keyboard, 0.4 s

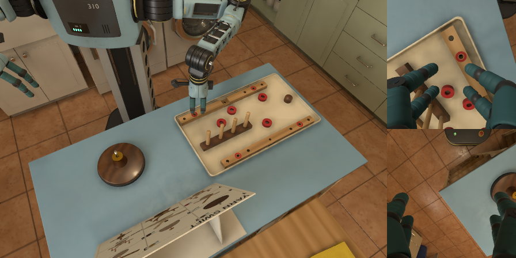R -527 582 526, 0 100 0, 100 0 -6, 112, tips 19 -66 131, 19 66 131, -19 66 131, -19 -66 131. L 19 778 620, -1 100 -1, 1 1 100, 35, tips 19 25 131, 19 -26 131, -19 -26 131, -19 25 131. Base. Camera 1689, 0 83 55, 100 -1 0

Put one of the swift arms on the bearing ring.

L> d57 f17 w44 q15
